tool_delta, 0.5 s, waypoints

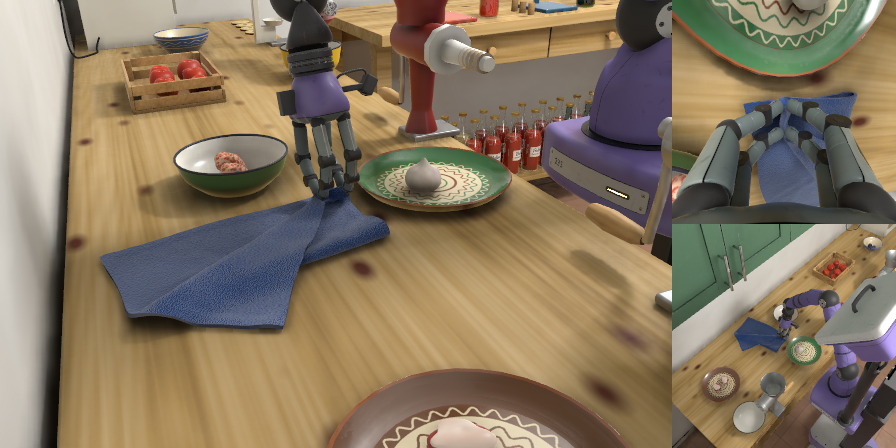R -20 335 772, 12 97 -22, 46 -25 -85, 1, tips 19 -7 146, 18 10 147, -18 8 148, -18 -9 146. Camera 1211, -2 46 89, 100 4 0

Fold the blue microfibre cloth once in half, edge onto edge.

R500501494500500500538t500479501i500519499m500521499r500480501
